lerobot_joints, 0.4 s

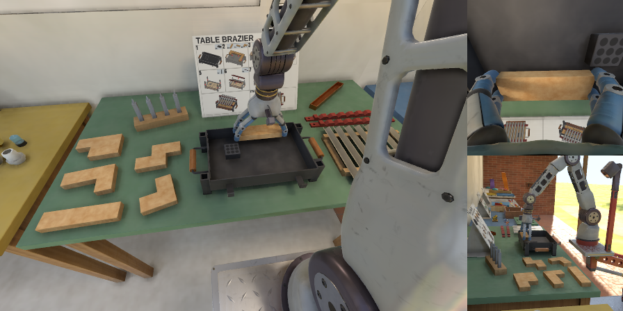R joints -4 20 122 -1 34 -85, 761 29 76, 7 -1 -100, 0 100 -1, 126, tips 18 -80 142, 18 79 142, -18 79 142, -18 -80 142. Torso joints 355. Base. Camera 308 179 503, 65 -9 -76, -14 -99 0
{"j1.pos": -4.0, "j2.pos": 19.9, "j3.pos": 122.4, "j4.pos": -1.3, "j5.pos": 33.6, "j6.pos": -84.8, "grip.pos": 100, "thumb_x.pos": 18.4, "thumb_y.pos": -79.7, "thumb_z.pos": 142.2, "index_x.pos": 18.4, "index_y.pos": 79.1, "index_z.pos": 141.8, "middle_x.pos": -18.4, "middle_y.pos": 78.9, "middle_z.pos": 142.2, "ring_x.pos": -18.4, "ring_y.pos": -79.6, "ring_z.pos": 142.0, "t1.pos": 355.0, "forward.pos": 0.0, "left.pos": 0.0, "turn_left.pos": 0.0}

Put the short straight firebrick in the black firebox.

{"j1.pos": -3.9, "j2.pos": 22.1, "j3.pos": 123.3, "j4.pos": -1.6, "j5.pos": 30.0, "j6.pos": -84.6, "grip.pos": 100, "thumb_x.pos": 18.4, "thumb_y.pos": -54.6, "thumb_z.pos": 149.2, "index_x.pos": 18.4, "index_y.pos": 34.5, "index_z.pos": 150.3, "middle_x.pos": -18.4, "middle_y.pos": 34.0, "middle_z.pos": 150.1, "ring_x.pos": -18.4, "ring_y.pos": -32.6, "ring_z.pos": 150.0, "t1.pos": 355.0, "forward.pos": 0.0, "left.pos": 0.0, "turn_left.pos": 0.0}
